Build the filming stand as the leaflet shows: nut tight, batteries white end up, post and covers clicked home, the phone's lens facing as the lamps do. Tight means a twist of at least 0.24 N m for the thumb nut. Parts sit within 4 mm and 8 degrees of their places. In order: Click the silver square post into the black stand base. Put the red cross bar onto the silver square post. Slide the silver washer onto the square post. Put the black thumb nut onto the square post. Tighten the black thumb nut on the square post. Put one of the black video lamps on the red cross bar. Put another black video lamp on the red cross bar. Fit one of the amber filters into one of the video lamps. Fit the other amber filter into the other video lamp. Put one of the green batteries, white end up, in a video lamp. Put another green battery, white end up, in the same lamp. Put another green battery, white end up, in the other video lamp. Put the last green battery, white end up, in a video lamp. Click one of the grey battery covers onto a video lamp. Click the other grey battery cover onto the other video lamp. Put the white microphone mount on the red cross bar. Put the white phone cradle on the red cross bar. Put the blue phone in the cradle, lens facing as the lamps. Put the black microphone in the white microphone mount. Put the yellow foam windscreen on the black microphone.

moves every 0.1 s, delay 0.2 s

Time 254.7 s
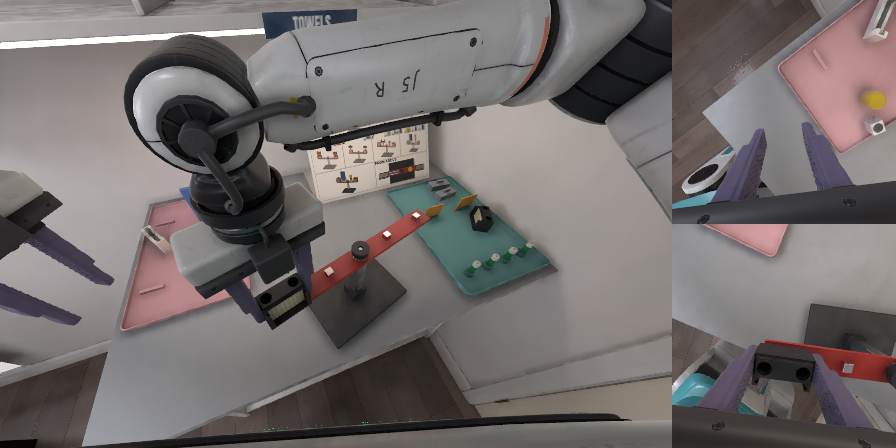C548 R483581283500600501581500559066e556509300 L414579281500600501512499599045e365533230 E497548

R504504502
R505504502
R505503502
R506503503
R508504503
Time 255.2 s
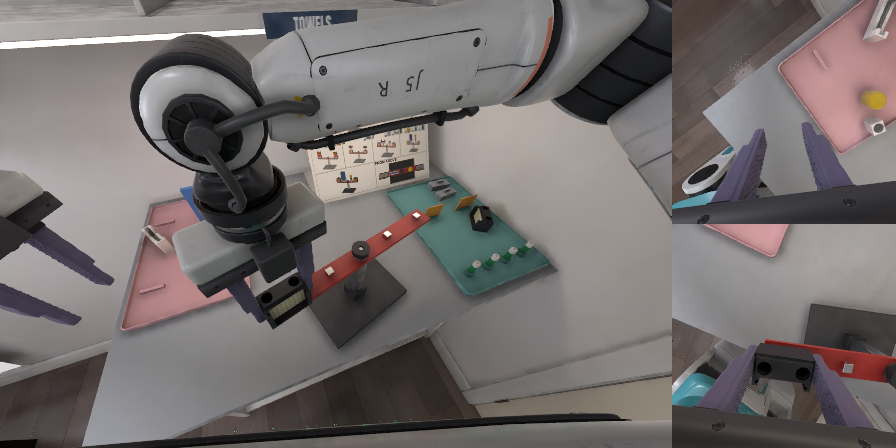C548 R483581283499600500580500559066e557509300 L414579281500600501512499599045e366533230 E497548

R509504502
R507504501
R504504500
R503503500
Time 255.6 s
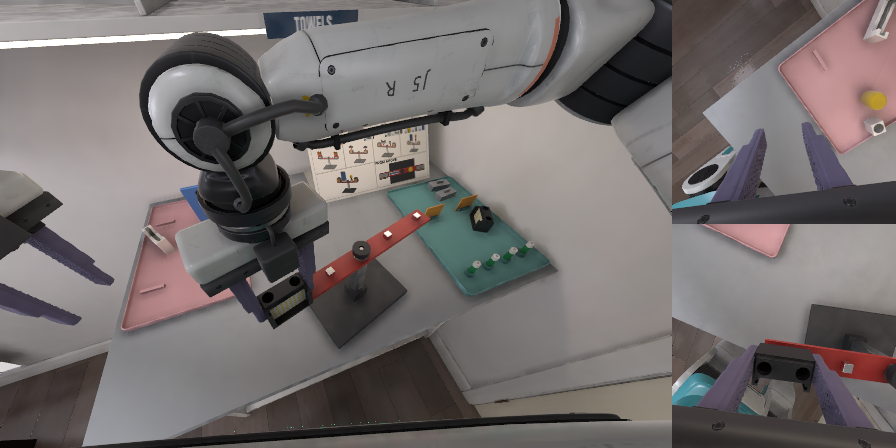C548 R483580283498600500580501560066e559509300 L414579281500600501512499599045e366533230 E497548

R501501500500500499500
R500500499
R499500499500499499500
R500502500
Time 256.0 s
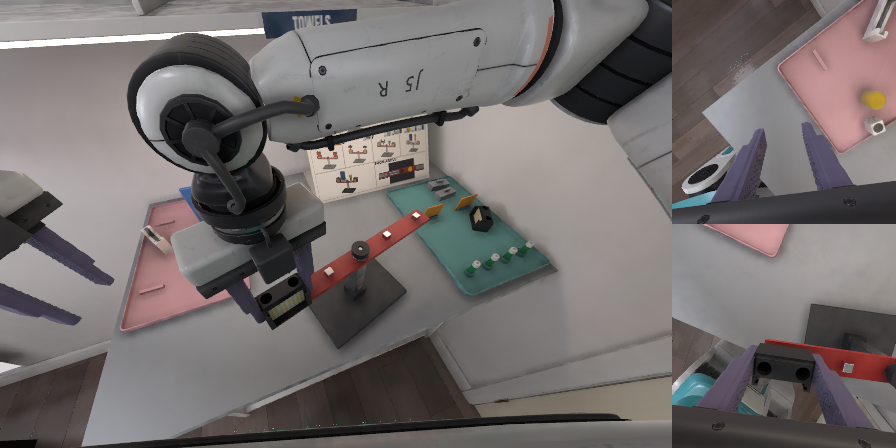C548 R483581283499600501580500560066e557509300 L414579281500600501512499599045e365533230 E497548

R502502500
R502503501
R501504501
R501505500500500500500
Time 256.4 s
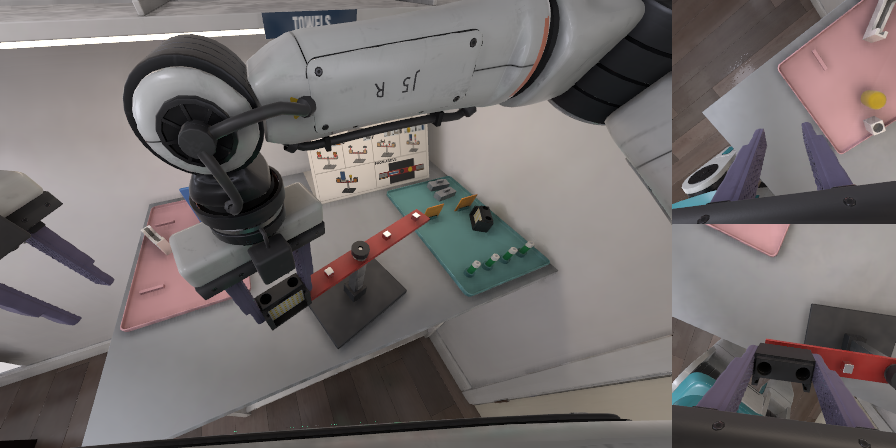C548 R483581283500600501580500560066e556509300 L414579281500600501513499599045e365533230 E497548

hold
R501504500
R501503500
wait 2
R497503500
R496503500
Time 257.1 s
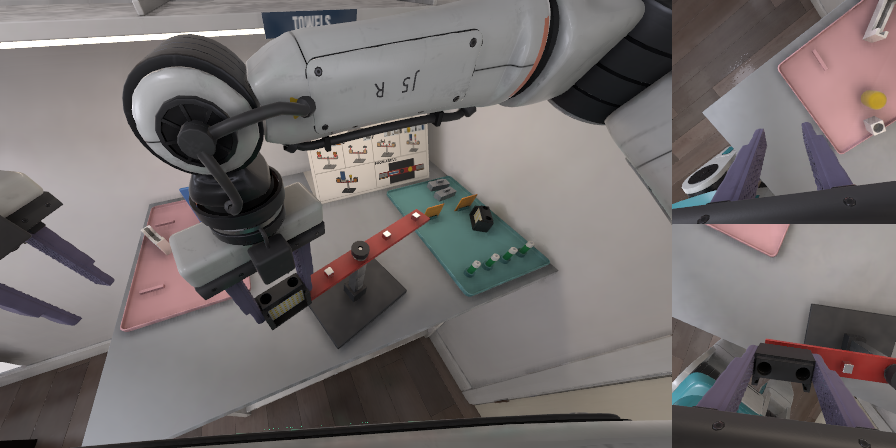C548 R483581283500600501580500560066e556509300 L414579281500600501512499599045e365533230 E497548

R497503501500500500500
R498503501
R497503501
hold
R498503502
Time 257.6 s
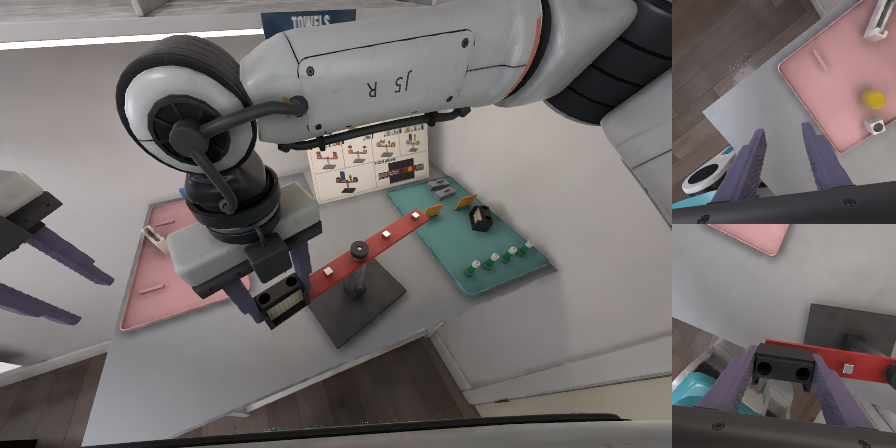C548 R482581283501600500580499560066e555509300 L414579281500600501512499599045e365533230 E497548

hold
R498503501
R499503501
R500503501
R501503501
R502503500
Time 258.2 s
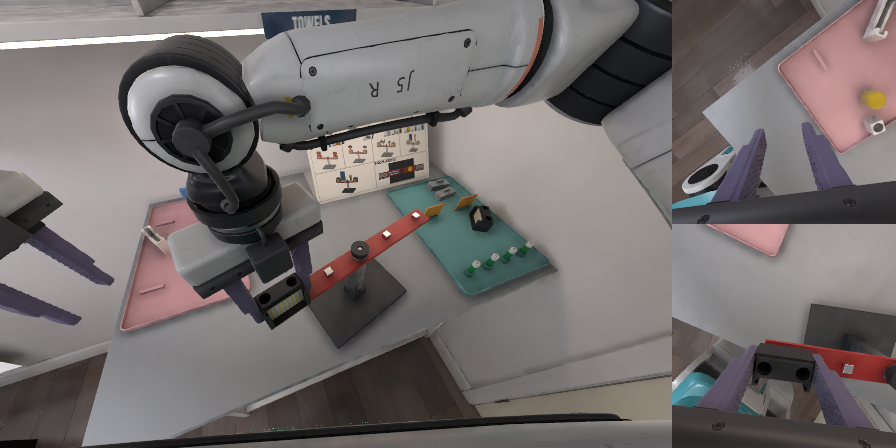C548 R482581283500600500580500560066e556509300 L414579281500600501512499599045e365533230 E497548

hold
R503503499
R504503498
R504503498
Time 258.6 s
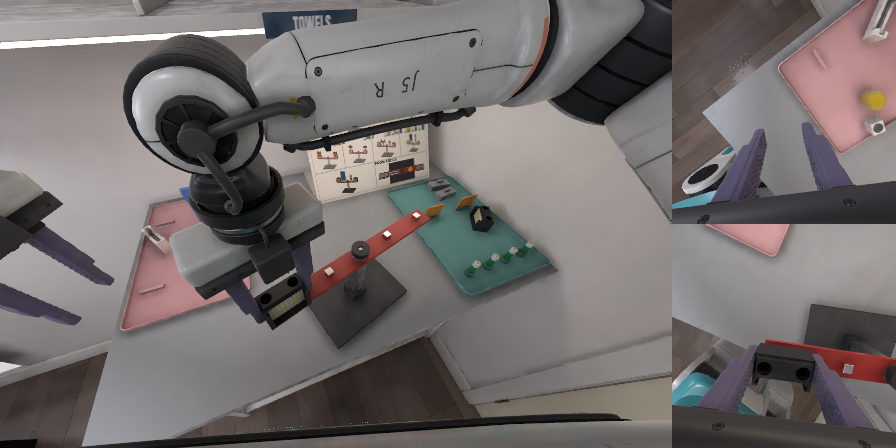C548 R483581283500600501580500560066e556509300 L414579281500600501512499599045e365533230 E497548

R505503496
R505503495
R505504494
R504504494
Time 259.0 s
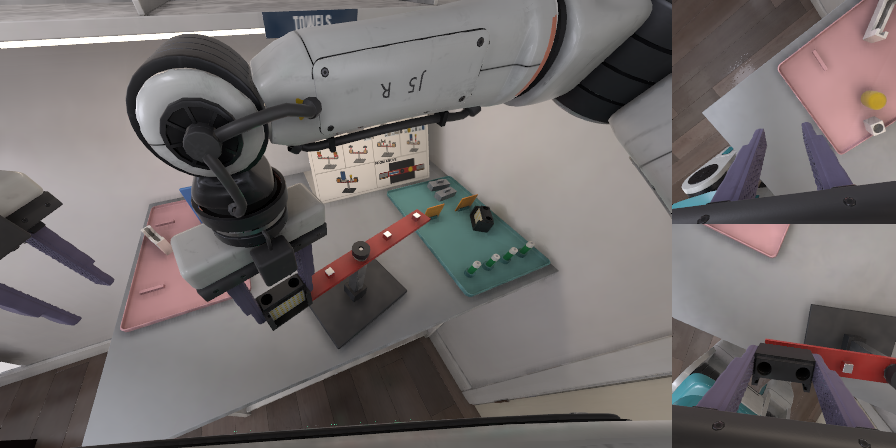C548 R483581282499600502580500560066e557508299 L414579281500600501512499599045e366533229 E497548

R503503495
R502504497
R501503498
R501503499
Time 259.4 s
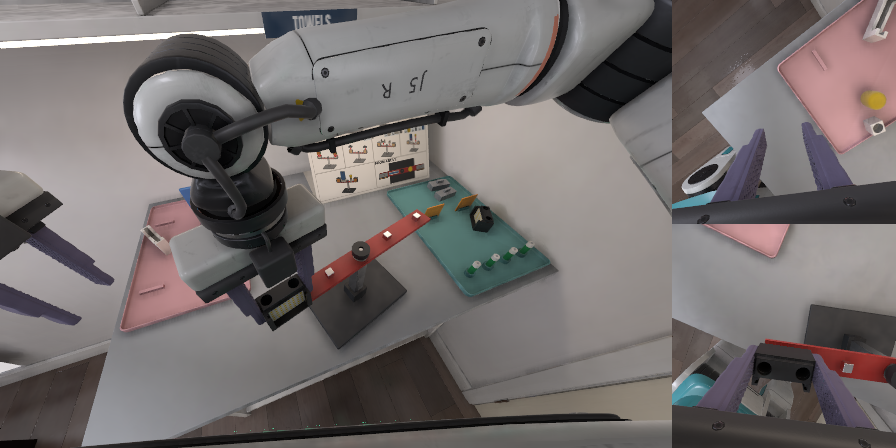C548 R483581282499600502580500560066e557508299 L414579281500600501512499599045e365533229 E497548

R500504500499499499500
hold
R500503501
R500503500500500500500
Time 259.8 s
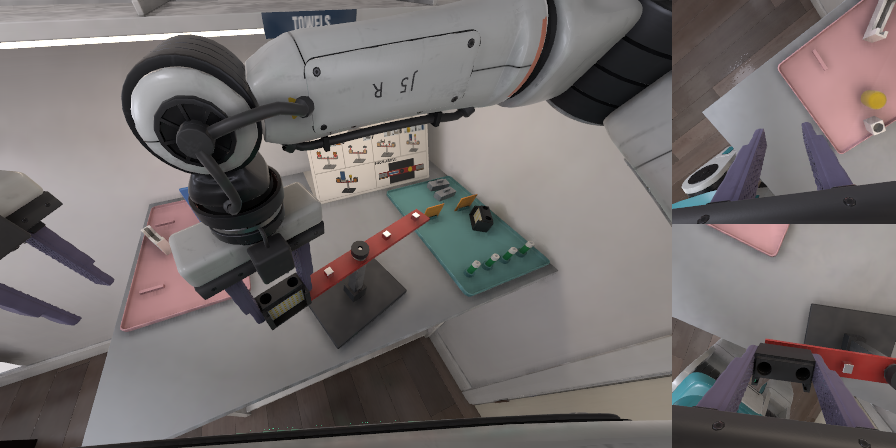C548 R483581283500600500580500560066e556509300 L414579281500600501512499599045e365533230 E497548

R500503500500501500500
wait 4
R500504500500499500500
R500503499
R499503499
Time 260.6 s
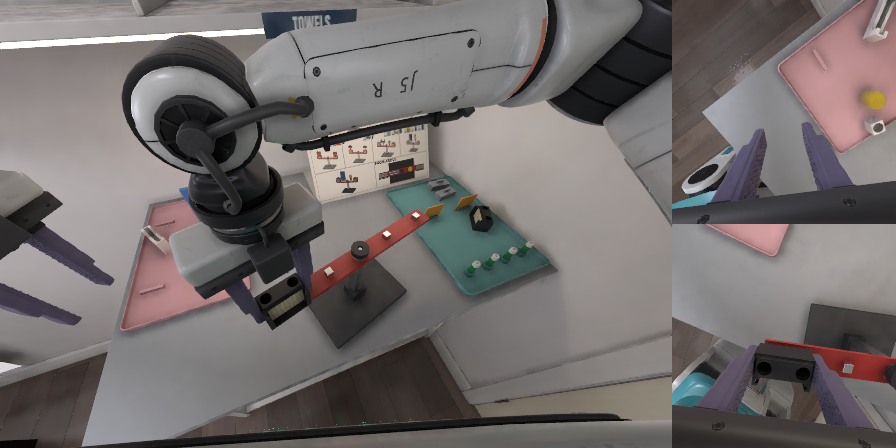C548 R483581283500600501580500560066e556509300 L414579281500600501512499599045e365533230 E497548

R499503498
R498503498
R498503497
R497503497
R496503496
R495503495
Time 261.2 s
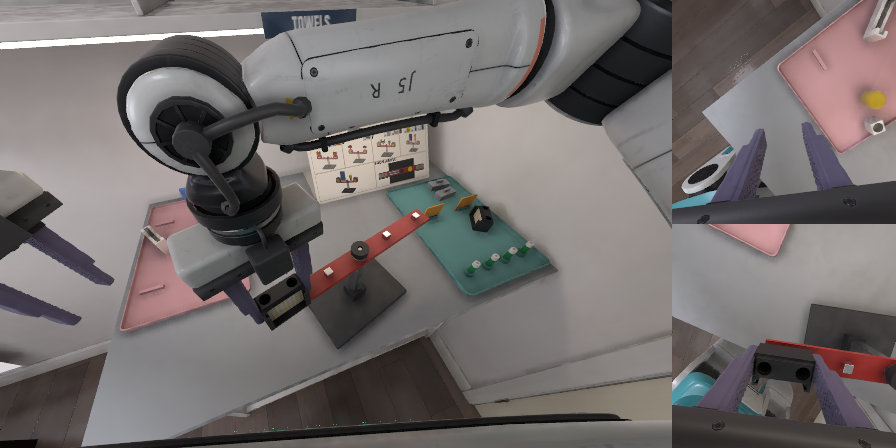C548 R482581283500600501580499560066e555509299 L414579281500600501512499599045e365533230 E497548

R494503495
R494503496
R497502497499500501500
R499502498
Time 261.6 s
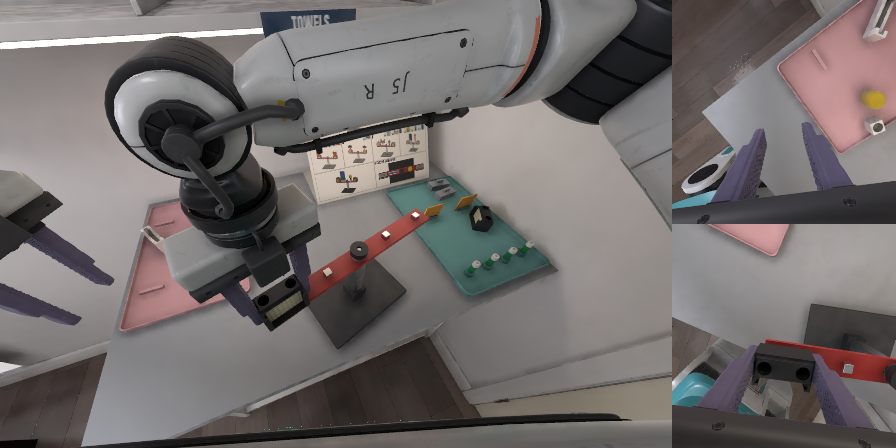C548 R482581282501600501580498560066e554509299 L414579281500600501512499599045e365533230 E497548

R499503498
R498503498
R499503498
R499503499
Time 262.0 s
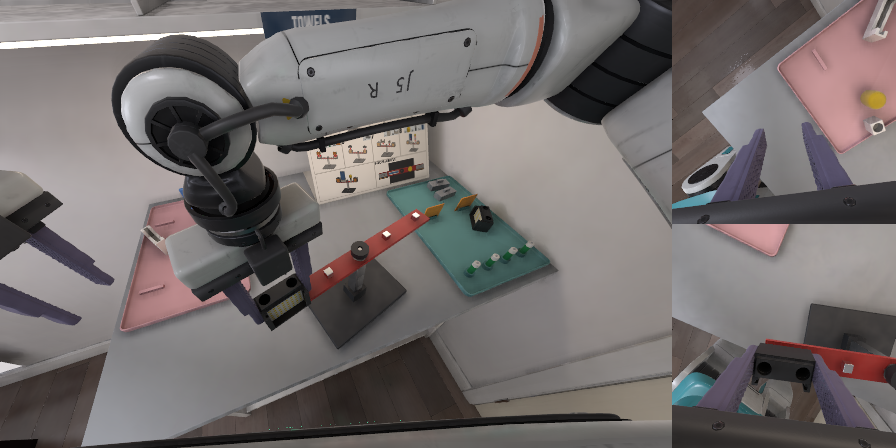C548 R482581283501600501580499560066e555509299 L414579281500600501513499599045e365533230 E497548

R500503500
hold
R501503501500501500500
hold
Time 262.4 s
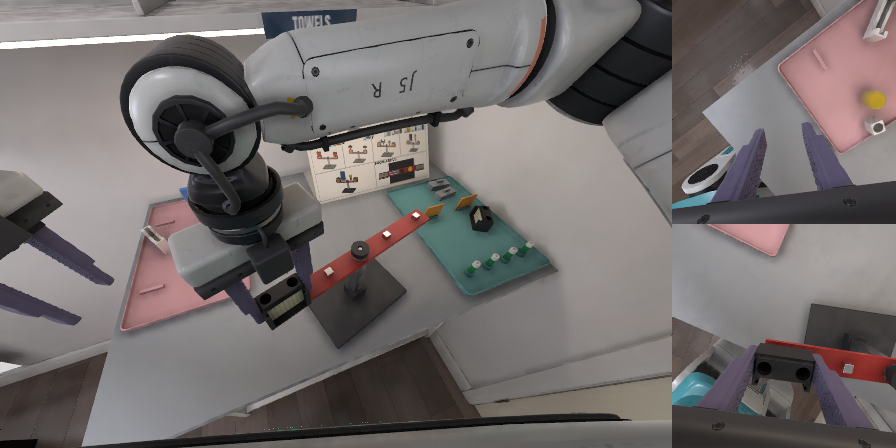C548 R482581283500600500580500560066e556509300 L414579281500600501512499599045e365533230 E497548

hold
R499503500
R499503501
hold
R497503501
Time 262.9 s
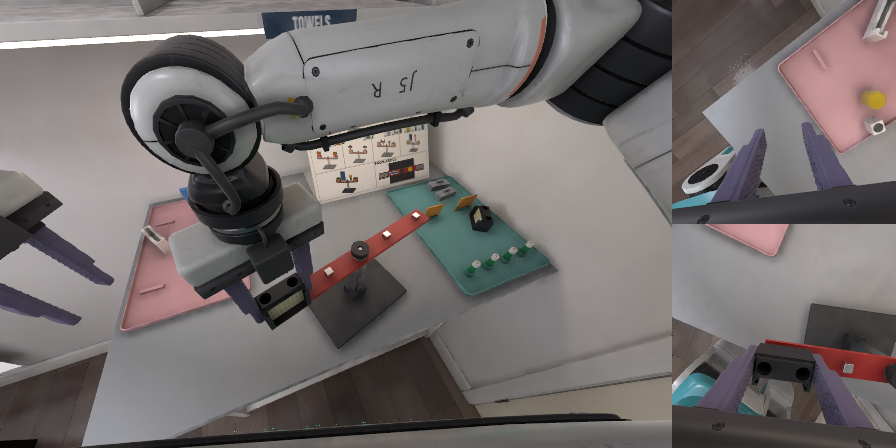C548 R482581283500600500580500560066e556509300 L414579281500600501512499599045e365533230 E497548

R497503502
R496503503
hold
R495503504
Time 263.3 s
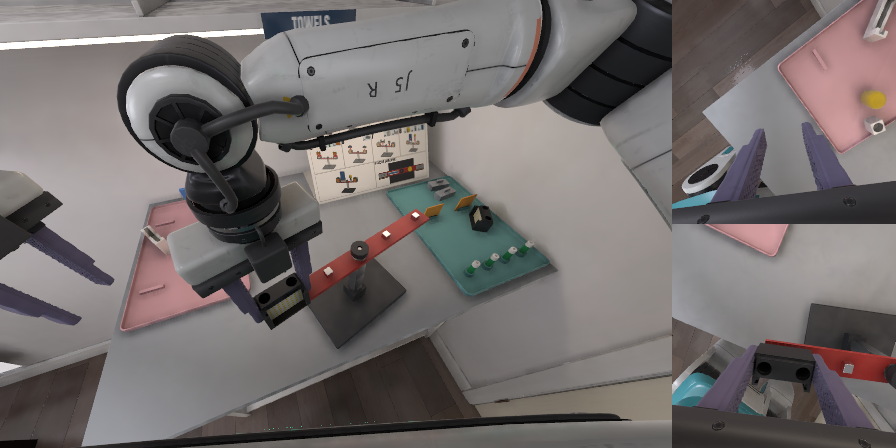C548 R482581283501600500580499560066e555509300 L414579281500600501512499599045e365533230 E497548

R494503505
R494503505
R496503504501500501500
R498503503501501501500
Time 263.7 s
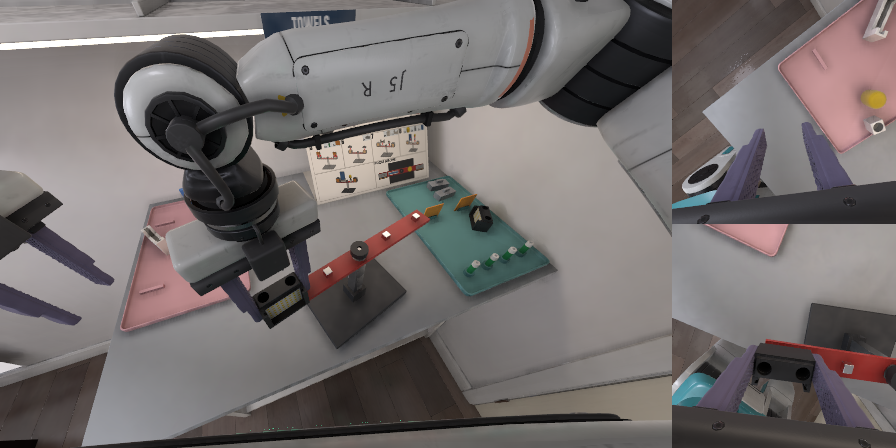C548 R482581283501600499581499559066e554509300 L414579281500600501512499599045e365533230 E497548

R499503502501502501500
R501502502501503500500
R501503501
R502503500
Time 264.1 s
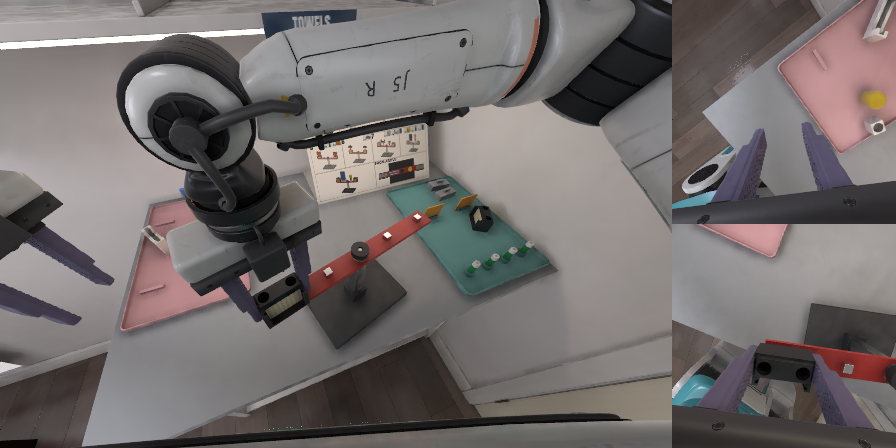C548 R482581283500600500582500558066e555509300 L414579281500600501513499599045e365533230 E497548

R502503500500500500500
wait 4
R501504499
hold
hold
R501505499
hold
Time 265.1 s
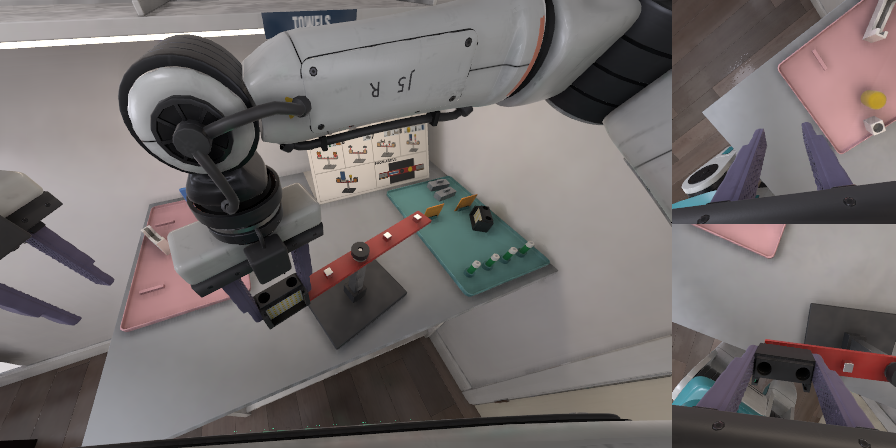C548 R482581283500600501582500557066e556509300 L414579281500600501512499599045e365533230 E497548

hold
R502506500
hold
R500500500
R501500500
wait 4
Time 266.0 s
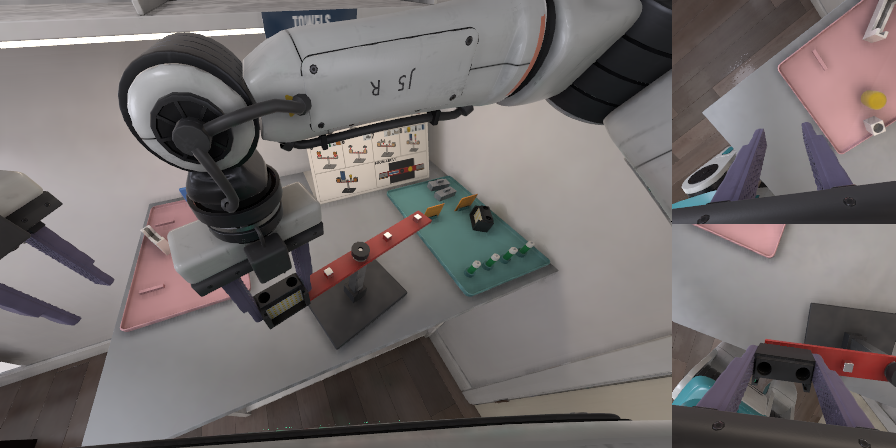C548 R482581283500600500582500557066e556509300 L414579281500600501512499599045e365533230 E497548

R501500499
hold
R501499499
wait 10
R501499499500500500515
hold
hold
hold
hold
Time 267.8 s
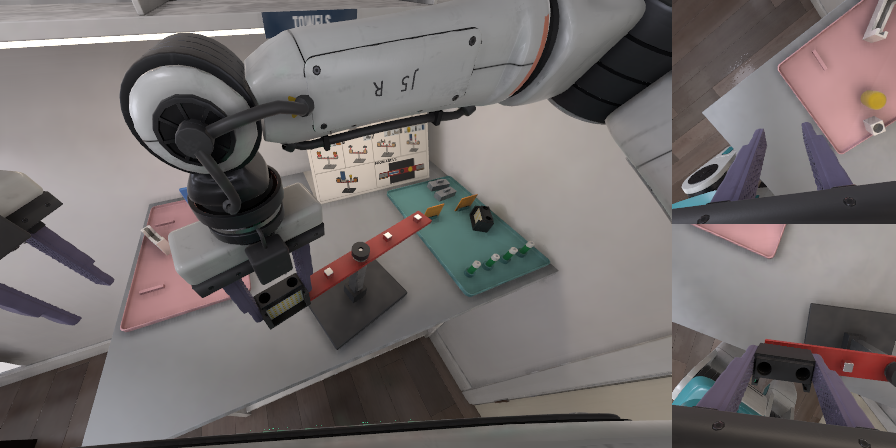C548 R482581283500600501582500557066e556509299 L414579281500600501512499599045e365533230 E497548

hold
R499500500
hold
hold
hold
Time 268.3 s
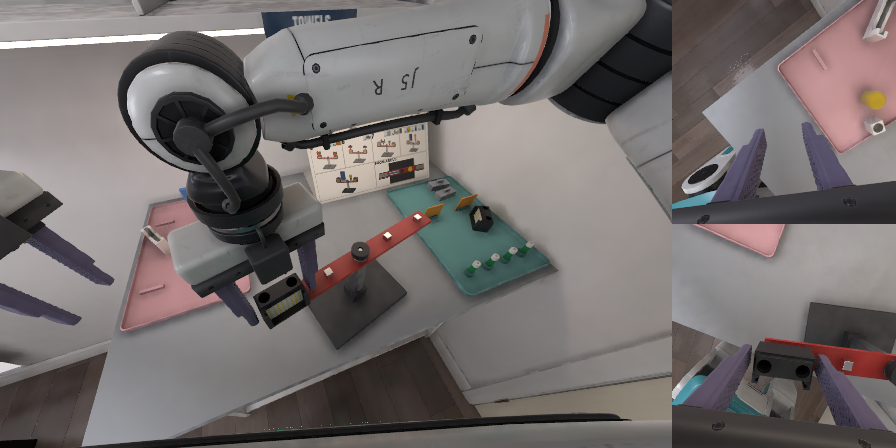C548 R482580283500600501582500557081e556508299 L414579281500600501512499599045e365533230 E497548

R500487500
R500474501
R501471501
R503475501
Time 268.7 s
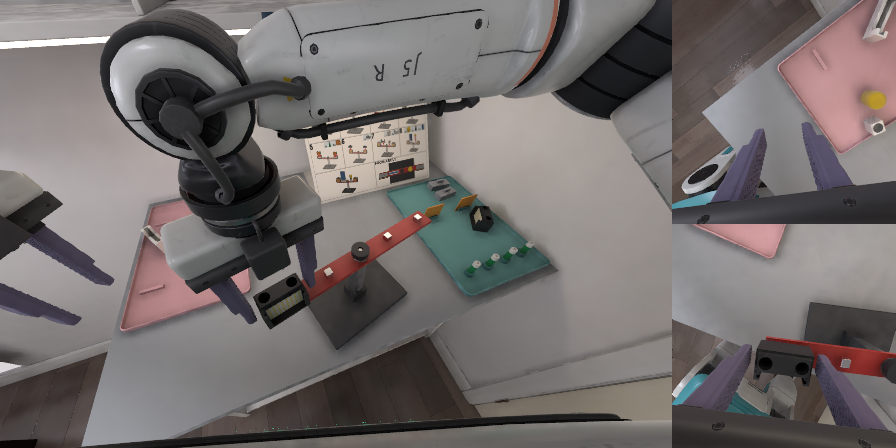C548 R482576283500600501582500557081e556507299 L414579281500600501512499599045e365533230 E497548

R503484501500499499500
R502493502500498499500
R506498505499497500500
R513499510499496500500
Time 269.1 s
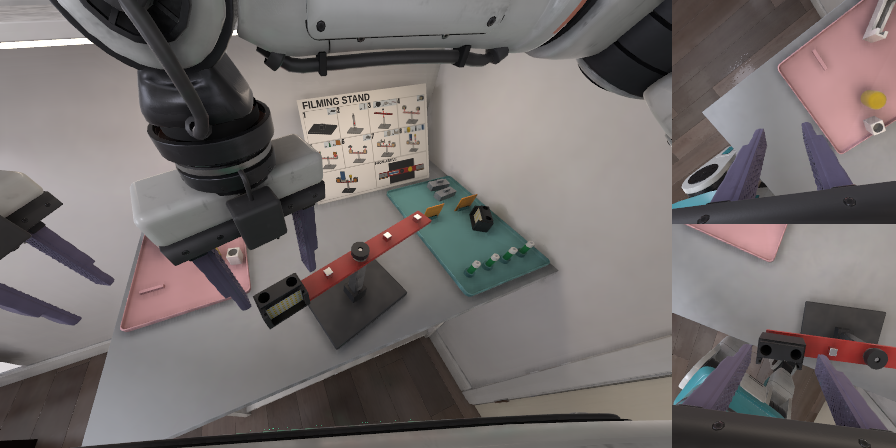C548 R483567283501600501582499558081e557503297 L414579281500600501512499599045e365533230 E497548

R522500514500495500500
R528500517500496499500
R533500521500496499500
R536501525500495499500
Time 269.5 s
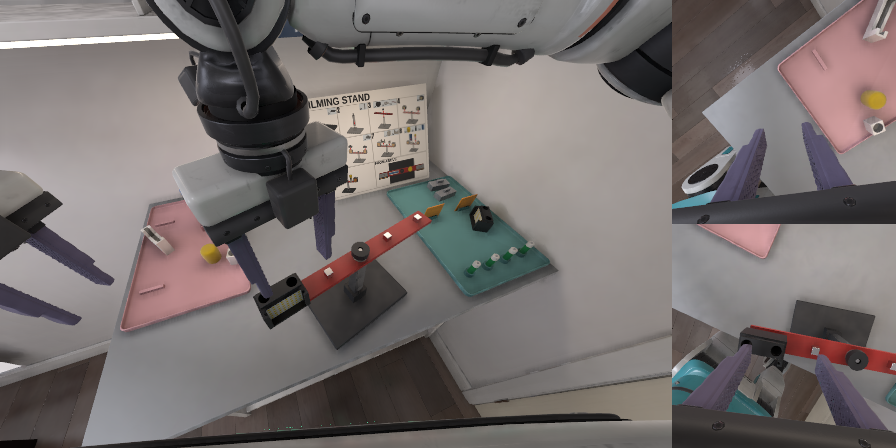C548 R490567288500600500578500563081e563504298 L414579281500600501513499599045e365533230 E497548

R539501527500495499500
R540501527499495500500
R542500525499495499500
R543499524500495499500
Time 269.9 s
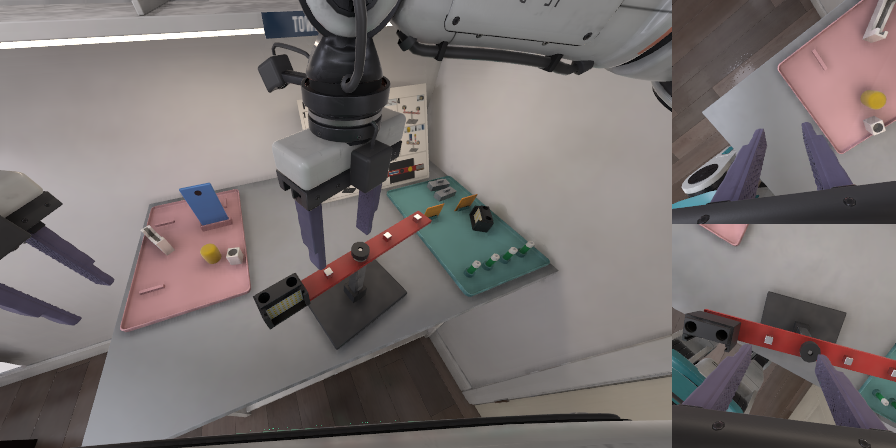C548 R507567299501600500573499568081e579508298 L414579281500600501512499599045e365533230 E497548

R540500523500495499500
R537501523500495499500
R535502522500494498500
R535503520500494498500
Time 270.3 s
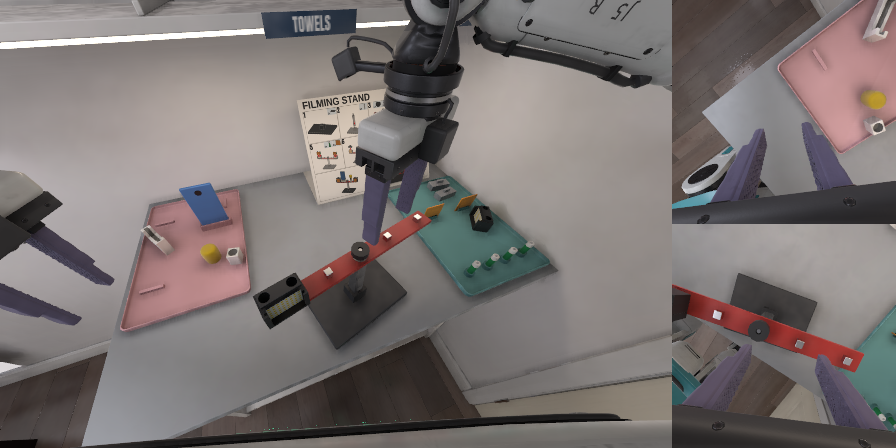C548 R525567310501600499567500574081e594513294 L414579281500600501512499599045e365533230 E497548

R534504520500494499500e519505490
R535506521499494499500
R536507521499494498500
R534509519500494498500
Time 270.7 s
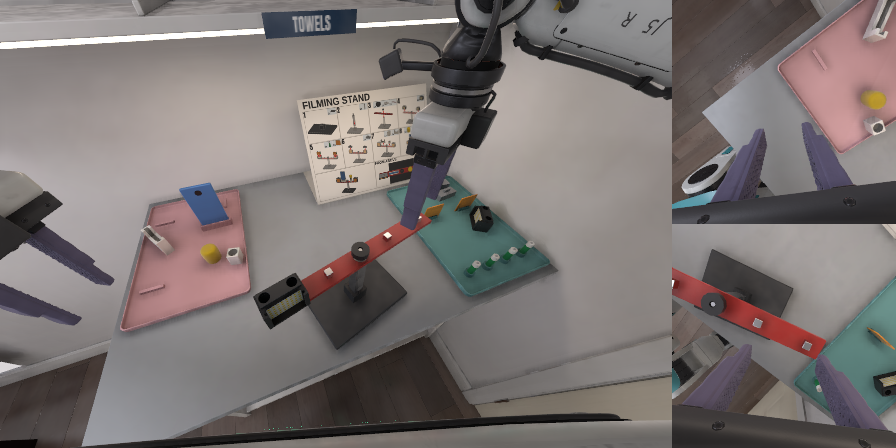C548 R540569319503600498560500580081e604517290 L414579281500600501512499599045e365533230 E497548

R521506512
hold
hold
hold
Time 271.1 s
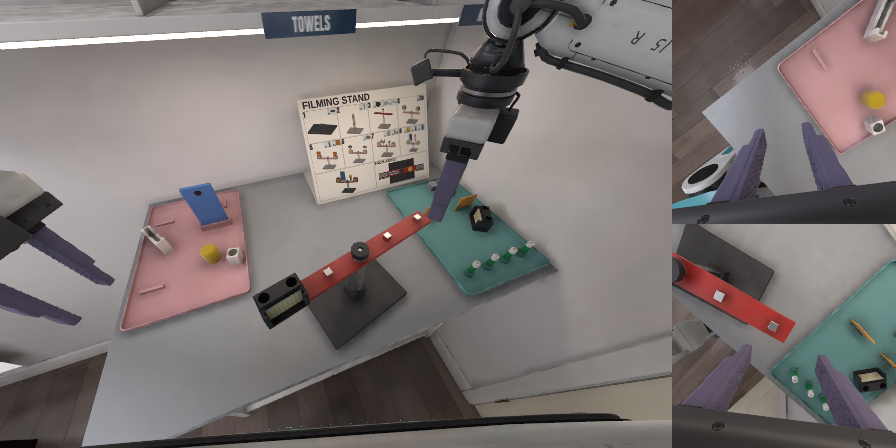C548 R552572326504600498555499584081e610520287 L414579281500600501512499599045e365533230 E497548

R500500500
R500500500500499500500
R508502504500498500500
R522507512499496499500
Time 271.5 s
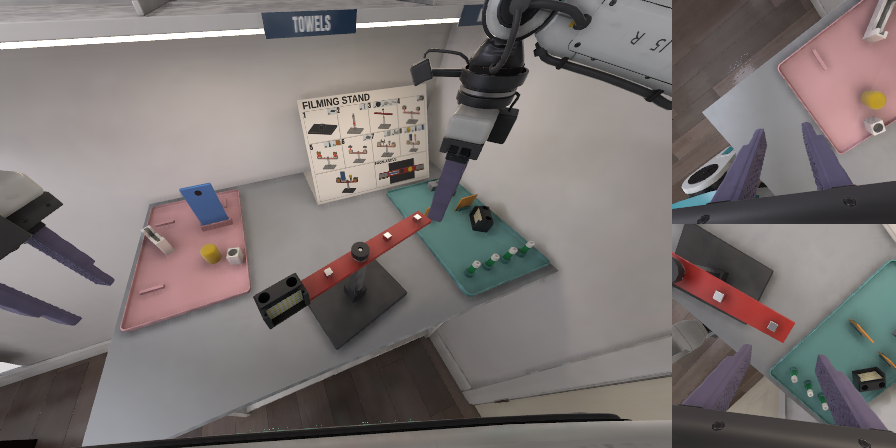C548 R552572326505600498555499584081e610520287 L414579281500600501512499599045e365533230 E497548

R532512518499494499500
R534513520499494499500
R534512519500494499500
R534512519500494499500
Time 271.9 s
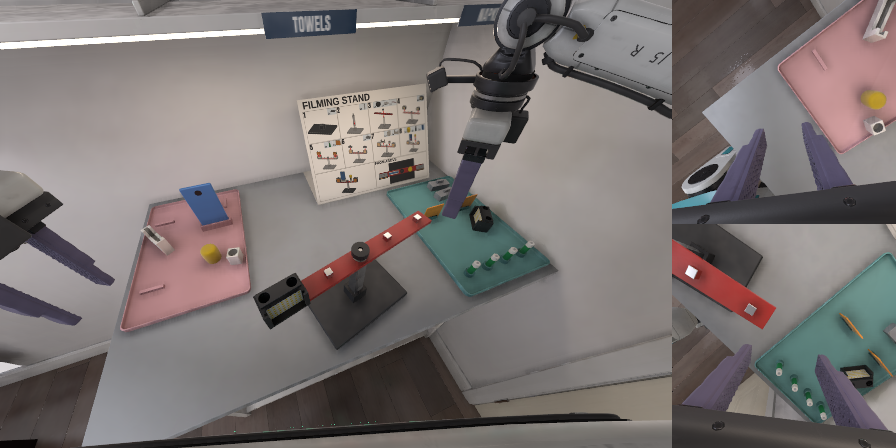C548 R562575331506600497549500587081e612522285 L414579281500600501513499599045e365533230 E497548

R534513518500494498500
R533513518500494498500
R531513519500494499500
R529513521500495499500e499501501
